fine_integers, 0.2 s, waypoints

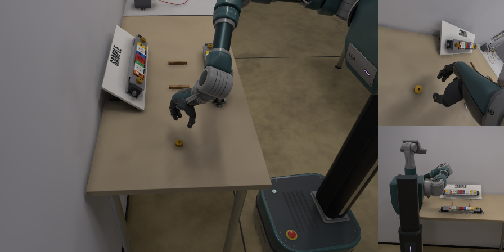R 577 -49 76, -1 0 -100, 58 -81 0, 40, tips 15 19 124, 24 74 125, 6 74 126, -10 41 66, -21 39 60. Base. Camera 670 647 744, -11 -70 -70, -99 14 2
57726,-4944,7627,-29914,-9553,85,4018,1463,1875,12394,2427,7374,12539,594,7413,12559,-977,4058,6613,-2140,3878,5979,0,0,0

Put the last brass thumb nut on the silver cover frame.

58804,-2201,7073,-28437,-13236,-32,4067,1475,1883,12396,2426,7379,12537,595,7406,12563,-980,4064,6618,-2119,3873,5983,-2,-2,-3
